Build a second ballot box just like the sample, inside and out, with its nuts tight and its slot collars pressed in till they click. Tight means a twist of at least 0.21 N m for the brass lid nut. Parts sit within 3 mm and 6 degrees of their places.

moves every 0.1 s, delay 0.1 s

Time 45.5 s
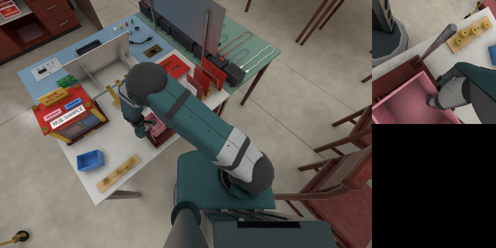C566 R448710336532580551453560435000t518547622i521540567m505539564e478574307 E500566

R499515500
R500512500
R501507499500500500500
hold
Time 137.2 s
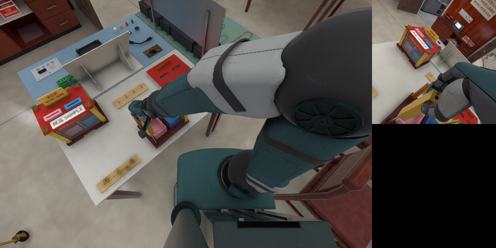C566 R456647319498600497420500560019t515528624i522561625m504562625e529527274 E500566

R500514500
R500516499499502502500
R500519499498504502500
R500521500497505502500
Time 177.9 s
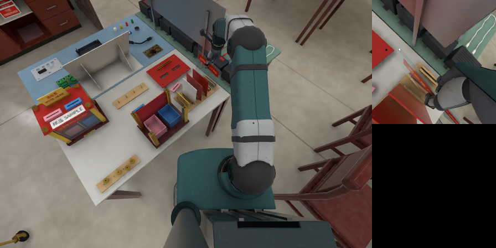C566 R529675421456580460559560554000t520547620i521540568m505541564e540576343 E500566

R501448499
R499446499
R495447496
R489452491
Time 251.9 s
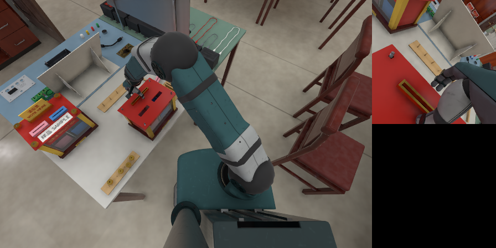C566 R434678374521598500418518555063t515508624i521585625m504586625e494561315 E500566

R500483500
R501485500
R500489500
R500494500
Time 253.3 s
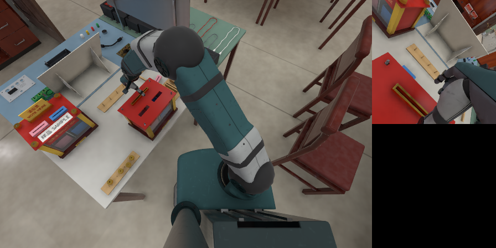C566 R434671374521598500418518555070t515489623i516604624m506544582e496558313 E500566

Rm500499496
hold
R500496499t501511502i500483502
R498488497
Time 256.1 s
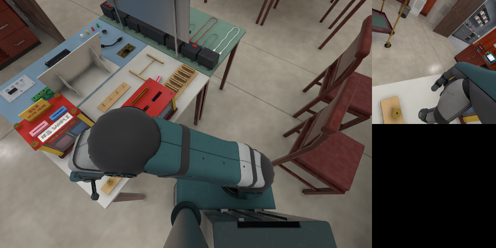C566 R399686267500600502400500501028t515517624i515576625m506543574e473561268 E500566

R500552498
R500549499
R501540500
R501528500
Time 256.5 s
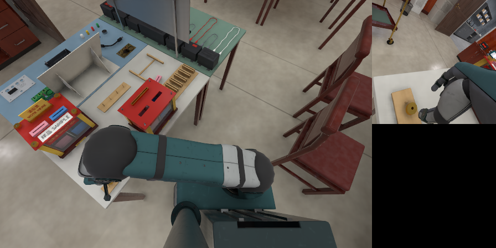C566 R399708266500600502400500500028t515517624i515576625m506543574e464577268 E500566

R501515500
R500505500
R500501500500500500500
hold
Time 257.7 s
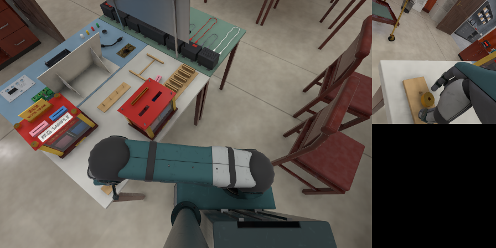C566 R399723266500600502400500501028t515517624i515576625m506543574e460588268 E500566

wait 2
Rt500505500i500496500
hold
Rt500505500i500496500
Rt500504500i500496500
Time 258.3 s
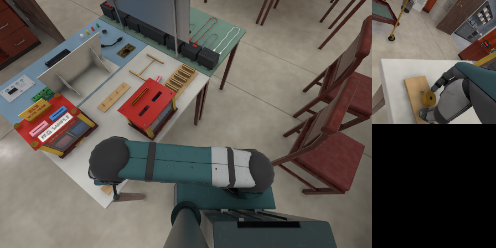C566 R399723266500600502400500501022t515521624i516573625m506543574e460588268 E500566

Rt500504500i500501500
Rt500504500
Rt500504500
Rt500504500
Rt500505500
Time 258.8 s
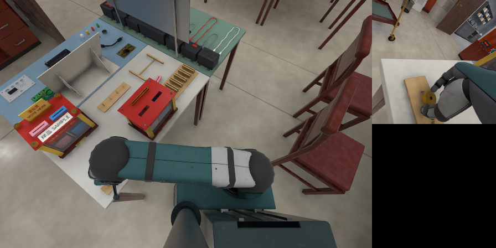C566 R399723266500600502400500501017t515527625i516574625m506543574e460588268 E500566

Rt500505500
hold
Rt500504500
Rt500505500
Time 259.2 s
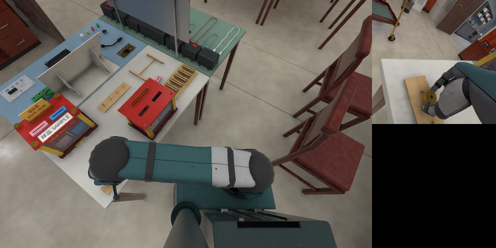C566 R399723266500600502400500501013t516531625i516574625m506543574e460588268 E500566

hold
Rt500505499
Rt500505499
Rt500501500
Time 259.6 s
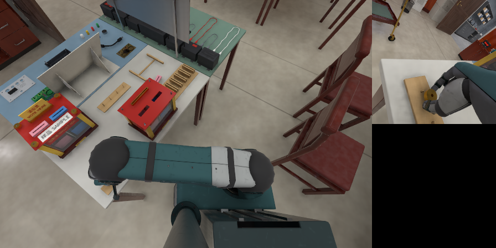C566 R399723266500600502400500501009t515535624i515574625m506543574e460588268 E500566

Rt500504498i500494499
Rt501510496i501488498m500500497
Rt501515495i501484497
Rm500500497
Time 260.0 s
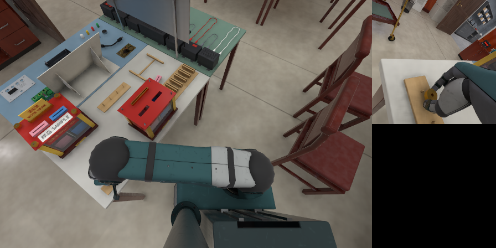C566 R399723266500600502400500501006t516536624i515572625m506543572e460588268 E500566

Rm500500497
Ri502486497m500500497
Rm500500497
hold
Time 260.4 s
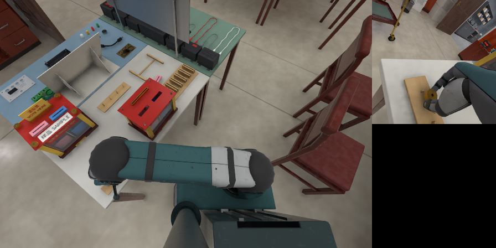C566 R399723266500600502400500501006t515537624i515572625m506543568e460588268 E500566

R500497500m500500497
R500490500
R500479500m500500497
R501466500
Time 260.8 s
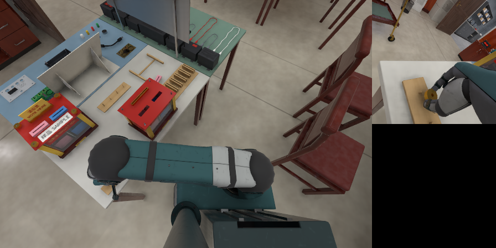C566 R399719266500600502400500501006t515537624i515572625m506543565e462584268 E500566

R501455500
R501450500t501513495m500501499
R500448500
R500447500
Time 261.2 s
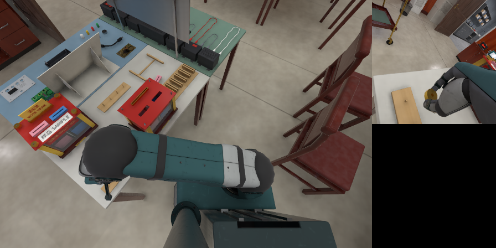C566 R399698266500600502400500501007t515537624i515572625m506544563e469567268 E500566

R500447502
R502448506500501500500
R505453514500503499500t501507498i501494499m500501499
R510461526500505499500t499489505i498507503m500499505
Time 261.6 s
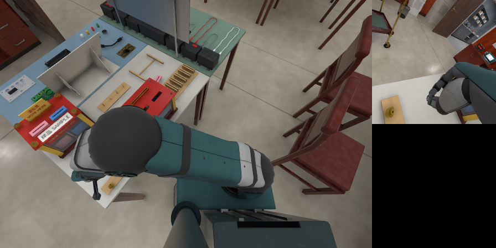C566 R400675269500600502400500503000t516548620i517560623m506545563e481552269 E500566

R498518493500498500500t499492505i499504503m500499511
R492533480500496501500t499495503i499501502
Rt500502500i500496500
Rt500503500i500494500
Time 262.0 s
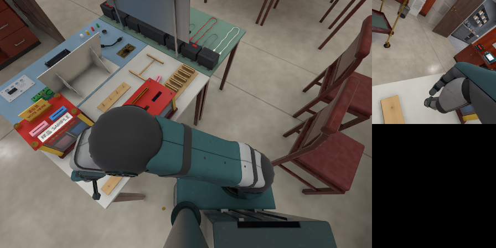C566 R400680268499600502400499501000t515541625i516564626m506543573e480554268 E500566

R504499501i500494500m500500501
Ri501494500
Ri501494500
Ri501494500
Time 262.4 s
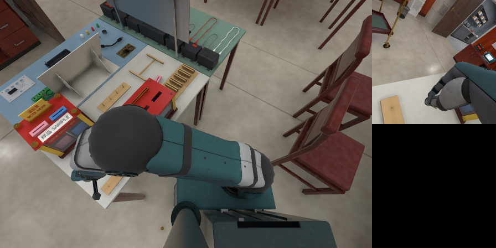C566 R400680268499600502400499501000t515543625i516556626m506543574e479554268 E500566

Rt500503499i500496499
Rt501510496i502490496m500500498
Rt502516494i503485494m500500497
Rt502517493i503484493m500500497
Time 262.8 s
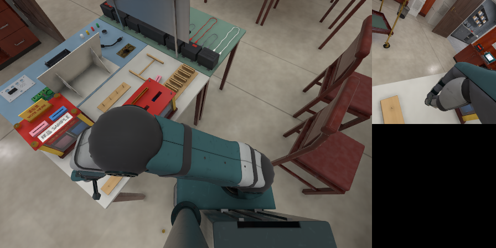C566 R400680268499600502400499501000t515544624i517553626m506544572e479554268 E500566

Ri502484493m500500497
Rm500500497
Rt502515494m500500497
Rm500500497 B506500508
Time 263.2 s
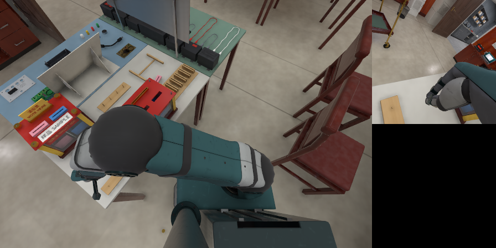C566 R399680268499600502400499501000t515544624i518553626m506544569e479555268 E500566

Rm500500497 B516500524
R500500501m500500497 B528501541
R500500501t502515494m500500497 B537502555
R500500500 B543502563
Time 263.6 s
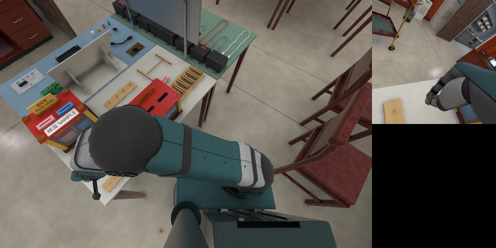C566 R399680267499600502400499501000t515544624i518553626m506544565e478555268 E500566

R500500499m500501498 B545503565
B542503562
Rm500501499 B536502552
B527501538
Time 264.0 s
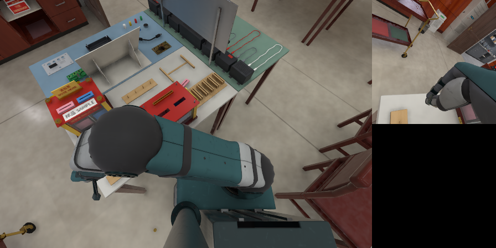C566 R399680267499600502400499501000t515544624i518553626m506545563e479555267 E500566

B516501522
B505500509
R501500500 B497500508
B492500516
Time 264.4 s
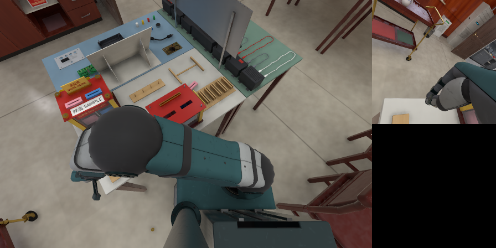C566 R400680267499600502400499501000t515544624i518553626m506545563e479555267 E500566

R500499499 B488500528
B485500538
B482500547
R500500499 B478499555
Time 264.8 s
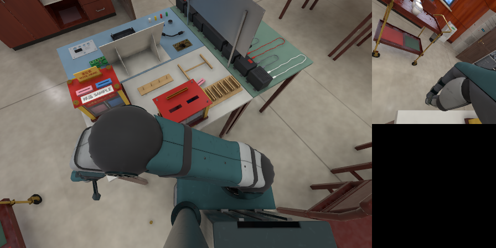C566 R400680267499600502400499501000t515544624i518553626m506545563e479554268 E500566

B475499562
B473499568
R501500499 B472498573
B470498578
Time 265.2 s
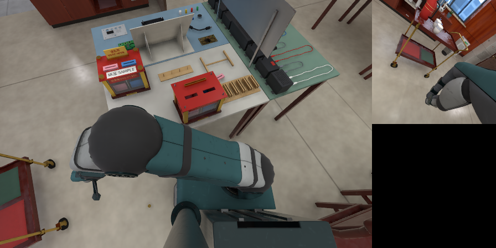C566 R399680267499600502400499501000t515544624i518553626m506545563e479555268 E500566

B469498579
B468498580
B468498582
B469497581
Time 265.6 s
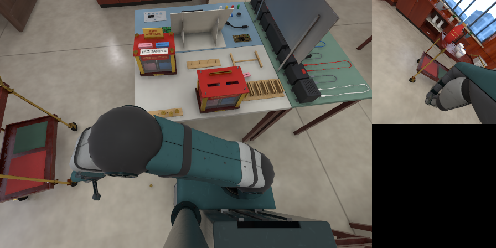C566 R400680267499600502400499501000t515544624i518553626m506545563e479555268 E500566

B470498578
B471498572
R501499500500500500500 B473498568
B475498563
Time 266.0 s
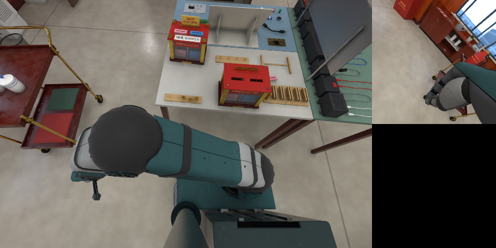C566 R400680267499600502400499501000t515544624i518553626m506545563e479554268 E500566

B478498554
R500500501 B481499545
B485499536
B489499528
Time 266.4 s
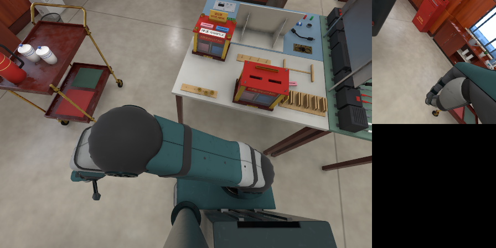C566 R399680268499600502400499501000t515544624i518553626m506545563e479555268 E500566

B492499519
R501500501 B496499509
hold
hold
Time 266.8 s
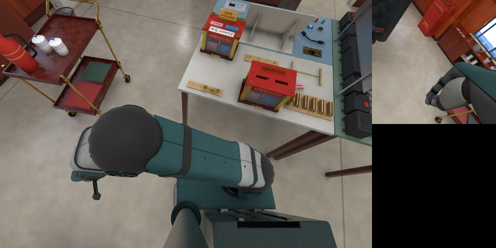C566 R400680268499600502400499501000t515544624i518553626m506545563e479555268 E500566

hold
hold
R500499500
hold
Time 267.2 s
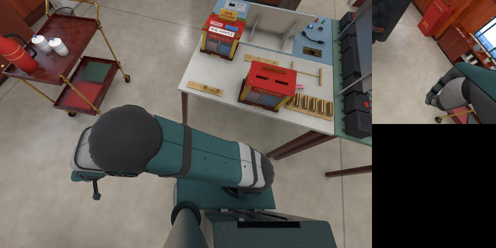C566 R400680268499600502400499501000t515544624i518553626m506545563e479554268 E500566

hold
hold
R501506506500501500500t502514495i501485494 B500500500
R502513514500503500500t501502498i500496498m500499503
